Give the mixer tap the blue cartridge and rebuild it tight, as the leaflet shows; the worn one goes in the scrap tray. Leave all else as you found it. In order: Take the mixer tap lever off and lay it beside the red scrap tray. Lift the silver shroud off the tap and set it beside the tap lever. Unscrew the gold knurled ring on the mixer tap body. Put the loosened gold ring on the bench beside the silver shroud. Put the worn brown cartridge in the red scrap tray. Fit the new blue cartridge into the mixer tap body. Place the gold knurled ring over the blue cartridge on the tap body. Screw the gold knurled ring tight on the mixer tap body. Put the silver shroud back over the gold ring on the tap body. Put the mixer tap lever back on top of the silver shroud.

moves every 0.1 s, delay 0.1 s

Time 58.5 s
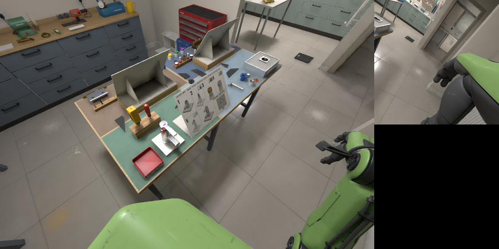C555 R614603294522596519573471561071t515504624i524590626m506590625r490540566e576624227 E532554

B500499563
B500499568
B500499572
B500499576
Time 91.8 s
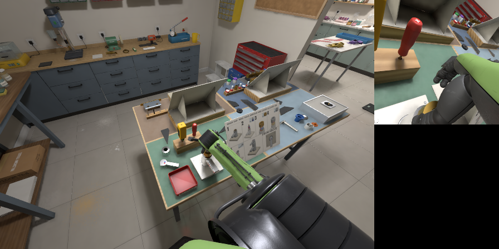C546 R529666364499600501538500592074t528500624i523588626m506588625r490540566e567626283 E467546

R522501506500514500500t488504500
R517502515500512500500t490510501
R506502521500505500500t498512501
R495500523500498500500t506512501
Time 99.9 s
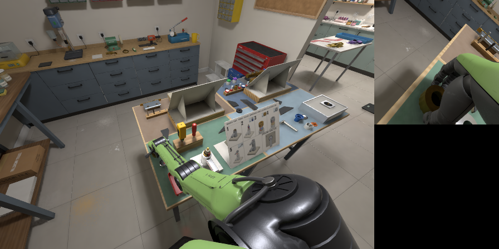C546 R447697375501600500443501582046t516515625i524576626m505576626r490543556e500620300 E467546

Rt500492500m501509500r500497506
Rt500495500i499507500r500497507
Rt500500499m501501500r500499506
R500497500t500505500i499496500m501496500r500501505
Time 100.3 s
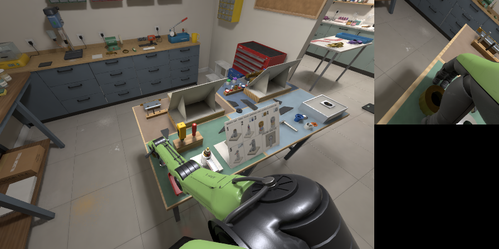C546 R447697375501600500443501582063t515507625i524585626m506585626r490539562e500620300 E467546

R500484500t500510500i500496500m501496499r500501502
R500469500t500504500i500499499r500501501
R502456499t500508499i500498499m500496499
R504449499500501501500t500498500i500499500m500500501
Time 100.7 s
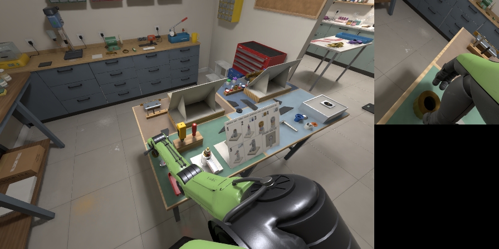C546 R448688375501600500443501582053t515514624i524582625m507581625r490540566e502622298 E467546

R506447498500502501500
R509448497499503501500
R515449496499504500500
R520449496499505500500
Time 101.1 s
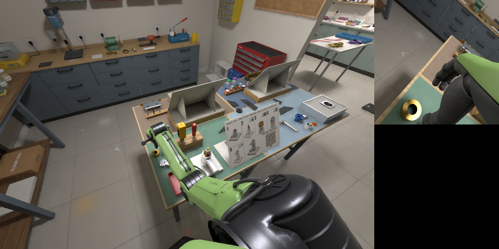C546 R451666374500600500446500584054t515513624i524581626m507581626r490541566e506626294 E467546

R526452496500507500500
R532455495500509500500
R538461493499512500500
R543467492499514500500
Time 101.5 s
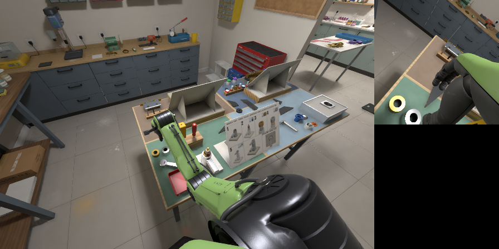C546 R462646371499600501456499590054t515512624i524581626m507582626r490541566e511627294 E467546

R547475492499516500500
R549481491499518499500
R549489491499518499500
R548496491500519499500
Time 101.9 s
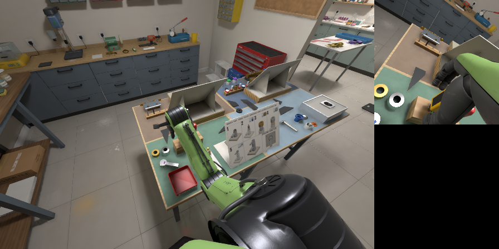C546 R482636367499600500478500598054t515512624i524581626m507582626r490541566e524629296 E467546

R546501492500519500500
R544503492500519500500
R542505492499519499500
R541508492499519499500
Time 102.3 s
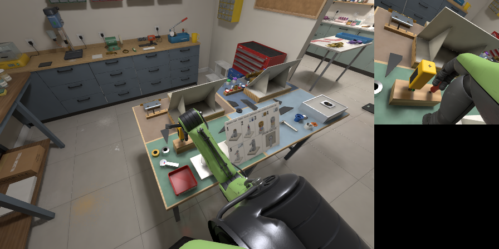C546 R500637363499600501505500600054t515512624i524581626m507582626r490541566e540629294 E467546

R539511492500519499500
R539515492500519499500
R538520492500518499500
R536525493500516500500
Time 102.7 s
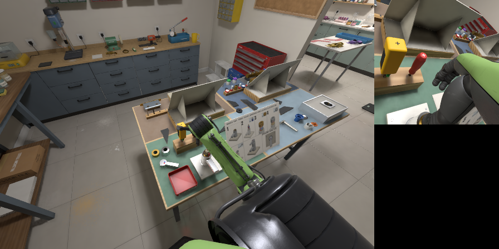C546 R517642360499600500533500595054t515512624i524581626m507582626r490541566e555627291 E467546

R527527495500511500500
R517525497500505500500
R508516498
hold
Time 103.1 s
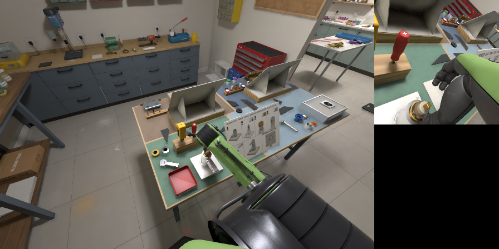C546 R527653357499600500545500589054t515512624i524581626m507582626r490541566e566626285 E467546

hold
hold
R500510501500497500500
R501520501500494500500
R501526500500492500500
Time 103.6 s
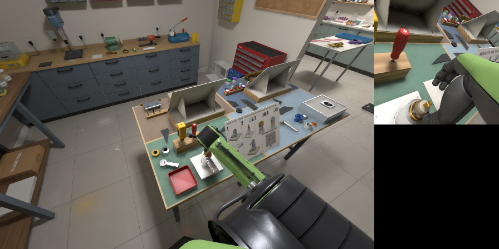C546 R527654358500600501543500590054t515512624i524581626m507582626r490541566e567626284 E467546

R500524500500491500500
R499521499500493500500
R499517499500495500500
R499510499500497500500
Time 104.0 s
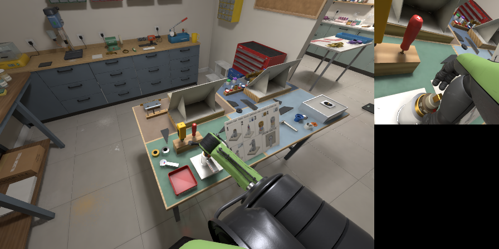C546 R527665358500600500533500594054t515512624i524581626m507582626r490541566e569627279 E467546

hold
R500500500
Rt500504500i500496500m500495500
R500500500t500505500i500495500m500494500
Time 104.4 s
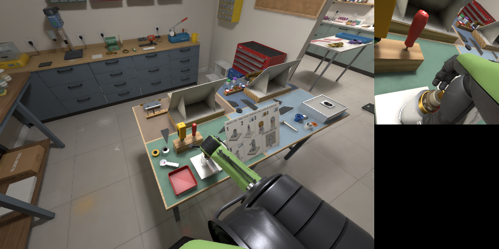C546 R527667357500600500530500595054t515512624i524581626m507581626r490541566e569627278 E467546

Ri500495500m500494500
Rt500504500i500494500m500494500
Rt500504500i500494500m500494500
Rt500504500i500494500m500494500
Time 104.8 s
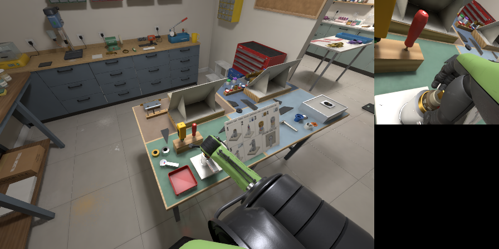C546 R527667357500600500531500595041t515518624i524574626m507573626r490541566e569627278 E467546

Rt500504500i500494500m500494500
Rt499504500i500494500m500494500
Rt499505500i500494500m500494500
Rt500501500i500498500m500498499
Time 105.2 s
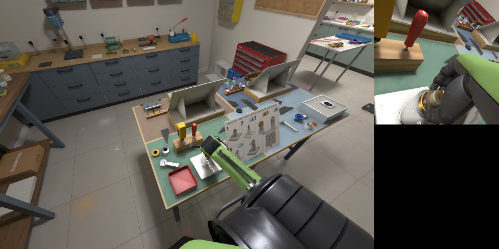C546 R527667357500600500531500595031t515521625i524567626m507567626r490541566e569627278 E467546

Rt501516496i499493497m499491496r500500499
Rt503531490i498486495m499485493r500500497
Rt505541483i497480492m499480490
Rt504539484r500500497
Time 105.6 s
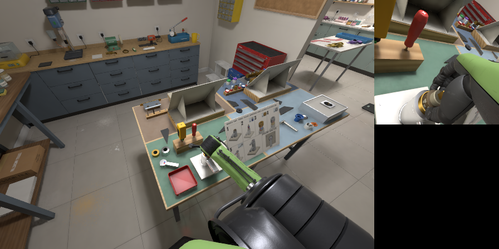C546 R527667357500600500531500595027t515524624i524566625m506566626r490541564e569627278 E467546

R500499500t504539484i497479493m499479491r500500497
R500493500501501500500
R499486500501503500500r500500497
R499480500500505500500
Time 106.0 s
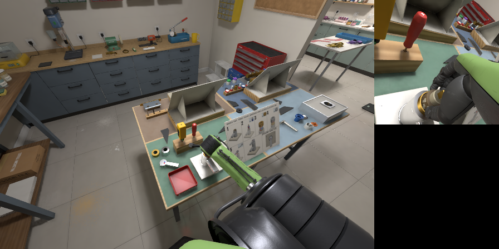C546 R527665357500600501532499595026t516524624i524566625m505565625r490541561e569627278 E467546

R499478500500506500500t503539483i497479492r500501497
R499484500500504500500
hold
Rr500501498
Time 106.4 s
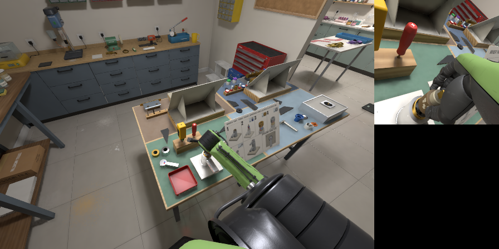C546 R527658357500600501538499593026t516524624i524566625m505565626r490542557e569626281 E467546

hold
R499499499
R493494495500497500500
R487490490500493500500
R481493485500488500500
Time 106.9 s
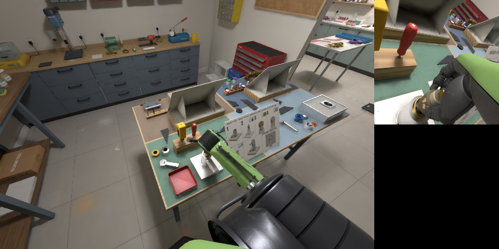C546 R526658357500600501536499593026t516524624i524566625m505565626r490542556e568626281 E467546

R478500482500484500500
R476506480500482500500
R475509480500481500500
R474511480500481500500
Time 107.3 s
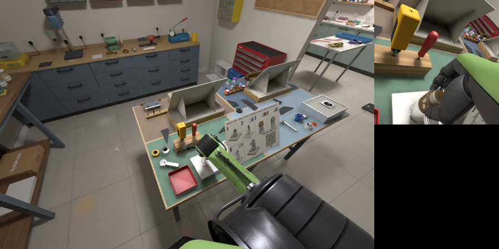C546 R517657350500600501516499599026t516524624i524566625m505565626r490542556e566629276 E467546

R474514479500481500500
R473517478500481500500
R472520477500481500500t502539484r500501500
R470525476500481500500
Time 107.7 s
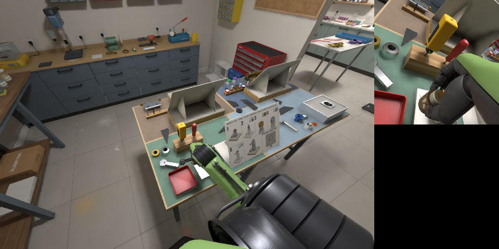C546 R507662342500600501488499599026t516524624i524566625m505565626r490542556e560634266 E467546

R469531476500482500500
R473537478500484500500
R479542482500487500500
R487540489500492500500
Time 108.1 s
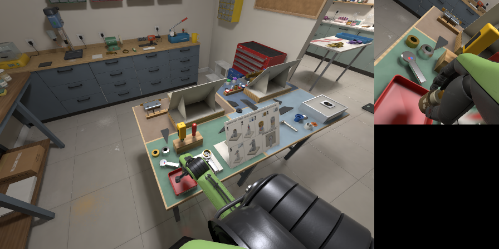C546 R495675333500600500462500593026t515524624i524566625m505565626r490543556e550637253 E467546

R494535495500496501500
R498526499
R500518499
R500508500
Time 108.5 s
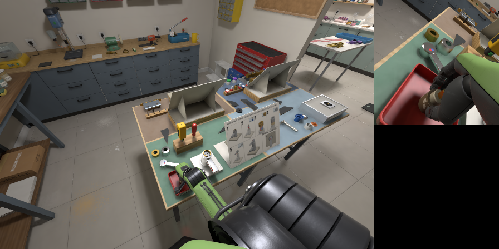C546 R492690330500600500455500589026t515524624i524566625m505565626r490543556e546638248 E467546

R500502499500500500500
hold
Rt501532488i497482493m501483492
Rt500522494i498488497m501489496
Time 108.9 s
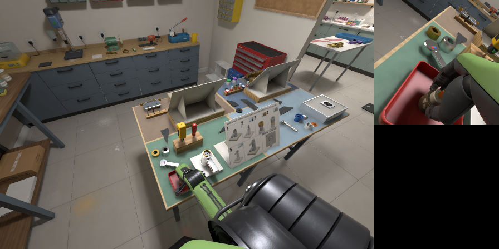C546 R492692330500600501455499589026t515524624i524566625m505565626r490543556e546638248 E467546

Rt500508499i500496499m500496499
Rt501500500i500501500m499500500
Rt501499500i500503500m499502500
Rt500498500i500504500m499503500
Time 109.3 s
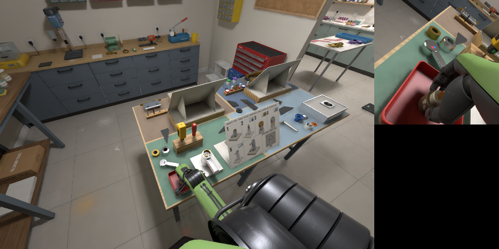C546 R492692330500600501455499589030t515522625i524567626m505567626r490543556e546638248 E467546

Rt500497500i500504500m499504500
Rt500491499i500511500m500511499r500498504
Rt500490500i500512500m501513500r500497506
R500500500t500493500i500509500m502510500r500498507
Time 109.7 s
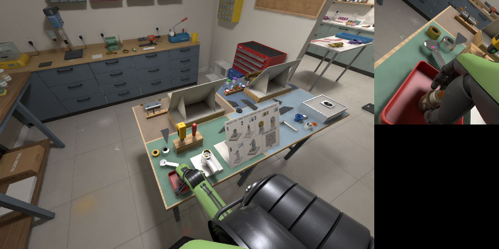C546 R492692330500600500455499589044t515516624i524575626m505575626r490542558e546638248 E467546

Rt500498500m501504500r500499506
Rr500500504
Rr500500503
R500498500
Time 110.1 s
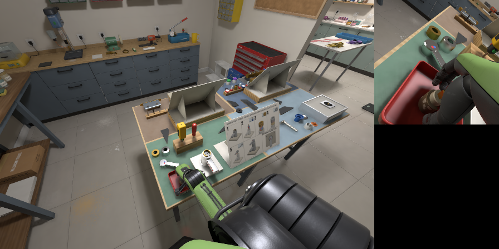C546 R492692330500600501455499589054t515512624i524581626m506581626r490540565e546638248 E467546

R500486501
R500472501500501500500
R500460502502501500500
R499453504503501501500
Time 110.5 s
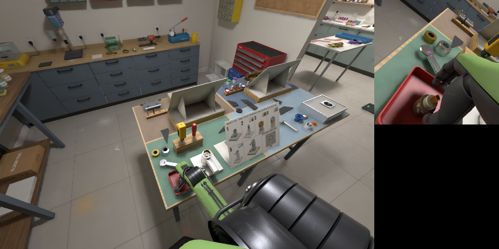C546 R492684330500600501456499590054t515512624i524581626m506581626r490541566e547638249 E467546

R497450509504501502500
R496450513505501502500
R495451515506502502500
R495451516506502503500
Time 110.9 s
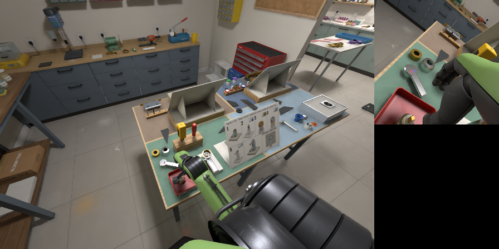C546 R491663334497600508457492590054t515512624i524581626m506581626r490541566e548638253 E467546

R495451517506502503500
R495452517506502502500
R495453518506502502500
R495453518506503502500
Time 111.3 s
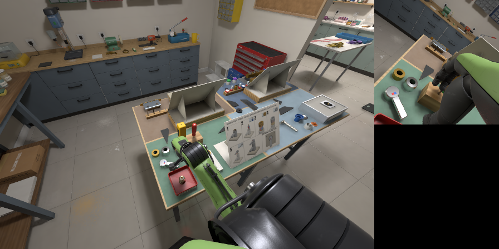C546 R488643342494598517461482590054t515512624i524581626m506581626r490541566e545638264 E467546

R495453518506503503500
R495452518506503503500
R495451517506502502500
R495451517506502502500
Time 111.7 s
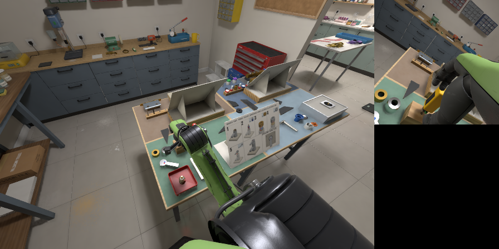C546 R486623349491596526465473590054t515512624i524581626m506581626r490541566e539636279 E467546

R495451518506502502500
R495452520506502502500
R495453520506502503500
R496454518506502503500
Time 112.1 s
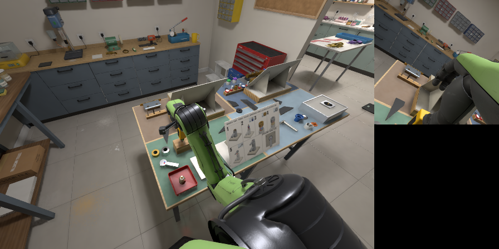C546 R484602358489593534469464588054t515512624i524581626m506581626r490541566e530629296 E467546

R496454518506502503500
R497455518506501502500
R496458517506501502500
R496463515505501502500
